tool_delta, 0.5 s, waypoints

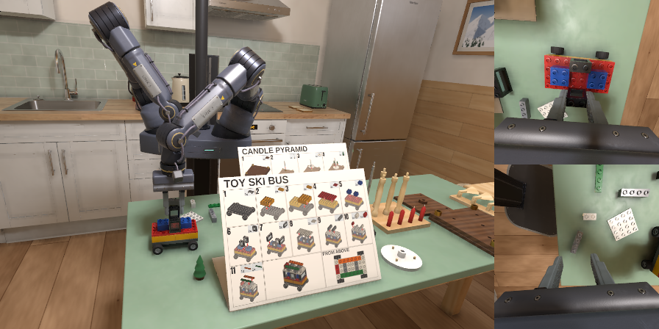R -243 407 990, 1 100 0, 41 0 -91, 46. L -189 438 771, 0 100 1, -96 0 -28, 31. Base. Camera 1298, 2 34 94, 100 -6 0

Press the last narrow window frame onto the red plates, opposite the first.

R500500500500500501500 L500500510500500501470 B500500500
